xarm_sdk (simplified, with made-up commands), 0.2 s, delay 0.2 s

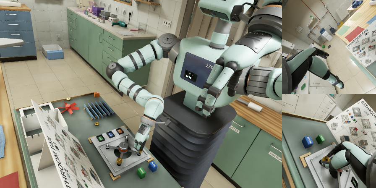R 371 -6 906, -1 1 -100, 96 29 0, 7, tips 15 26 104, 13 54 106, 6 38 53. L 511 268 1368, 0 0 -100, -100 0 0, 81, tips 13 10 103, 18 -89 104, 3 -90 105. Base. Camera 797 367 1512, -62 -60 -51, -75 65 14
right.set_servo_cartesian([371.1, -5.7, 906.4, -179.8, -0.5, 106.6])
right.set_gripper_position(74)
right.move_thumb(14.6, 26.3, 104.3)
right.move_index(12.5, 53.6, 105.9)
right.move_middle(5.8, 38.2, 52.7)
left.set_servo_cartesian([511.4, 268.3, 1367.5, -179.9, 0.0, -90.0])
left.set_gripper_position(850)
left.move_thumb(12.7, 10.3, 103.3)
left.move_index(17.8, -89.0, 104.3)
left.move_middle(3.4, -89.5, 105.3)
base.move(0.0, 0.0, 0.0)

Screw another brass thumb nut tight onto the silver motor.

right.set_servo_cartesian([370.0, -5.4, 906.0, -180.1, 0.4, 73.5])
right.set_gripper_position(0)
right.move_thumb(14.6, 40.2, 99.4)
right.move_index(15.7, 34.8, 99.3)
left.set_servo_cartesian([510.7, 268.3, 1367.8, -179.9, -0.1, -90.0])
base.move(-0.1, 0.0, 0.0)
